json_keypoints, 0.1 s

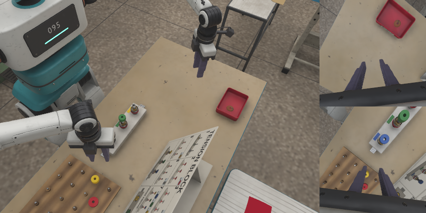R 459 -183 102, 0 0 -100, 81 59 0, 38. L 534 338 129, 0 0 -100, 73 -68 0, 44. Base. Camera 801 -361 915, -30 48 -83, 82 58 3
{"right": {"points": [458.7, -183.3, 221.7, 435.3, -200.3, 101.6, 482.5, -166.1, 101.7]}, "left": {"points": [534.1, 337.9, 249.4, 557.6, 316.3, 129.4, 510.7, 359.7, 129.4]}, "base": [0.0, 0.0, 0.000]}

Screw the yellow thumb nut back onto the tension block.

{"right": {"points": [464.1, -206.3, 208.3, 443.2, -226.5, 88.3, 485.1, -185.8, 88.4]}, "left": {"points": [534.3, 337.8, 249.8, 557.8, 316.3, 129.7, 510.8, 359.6, 129.8]}}
